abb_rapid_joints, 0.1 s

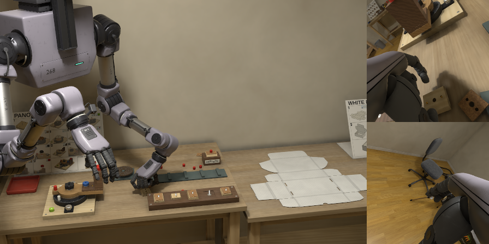R joints 19 17 123 -164 104 -171, 488 -203 1243, 0 0 -100, 100 0 0, 96, tips 15 -12 123, 26 105 124, 5 106 125, -16 106 122, -40 102 103. L joints -18 10 95 44 -92 -115, 199 242 865, 0 0 -100, 38 93 0, 28, tips 16 -17 108, 24 -76 110, 5 -44 74, -11 -40 66, -27 -38 60. Torso joints 783. Base. Camera 1451 -933 1879, -61 69 -38, 76 65 -2
T_ROB_R: MoveAbsJ [19.1,16.5,123.2,-163.8,103.9,-170.7], vmax, fine, tool0;
T_ROB_R: g_MoveTo 96.0;
T_ROB_R: Set_thumb [15.0,-12.0,123.1];
T_ROB_R: Set_index [25.9,105.4,124.4];
T_ROB_R: Set_middle [5.0,106.2,125.3];
T_ROB_R: Set_ring [-16.1,106.2,121.7];
T_ROB_R: Set_little [-39.7,102.0,103.2];
T_ROB_L: MoveAbsJ [-18.0,9.7,95.0,43.7,-91.8,-114.9], vmax, fine, tool0;
T_ROB_L: g_MoveTo 28.1;
T_ROB_L: Set_thumb [15.5,-16.9,108.2];
T_ROB_L: Set_index [23.6,-76.2,109.7];
T_ROB_L: Set_middle [5.0,-43.9,73.9];
T_ROB_L: Set_ring [-11.3,-40.1,66.1];
T_ROB_L: Set_little [-27.0,-37.6,59.6];
Set_torso [782.8];
Set_base [0.0,0.0,0.0];

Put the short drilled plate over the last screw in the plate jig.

T_ROB_L: MoveAbsJ [-17.3,9.4,93.4,43.4,-91.1,-115.6], vmax, fine, tool0;
T_ROB_L: g_MoveTo 28.6;
T_ROB_L: Set_thumb [15.5,-16.4,108.4];
T_ROB_L: Set_index [23.4,-76.4,109.7];
T_ROB_L: Set_middle [5.0,-43.9,74.0];
T_ROB_L: Set_ring [-11.3,-40.2,66.5];
T_ROB_L: Set_little [-27.1,-37.6,59.7];
Set_base [0.0,-0.1,0.0];
